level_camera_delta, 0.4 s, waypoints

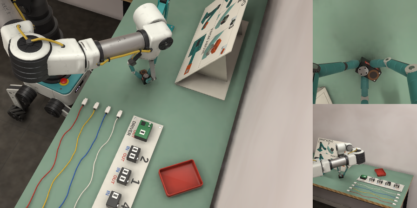R 28 1065 749, 0 100 0, -41 0 91, 24, tips 0 -18 199, 15 9 199, -18 10 199. Camera 1095, 5 86 51, 100 -6 0

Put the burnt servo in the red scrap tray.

R500475500500499500485t500508498i486493495m513493496
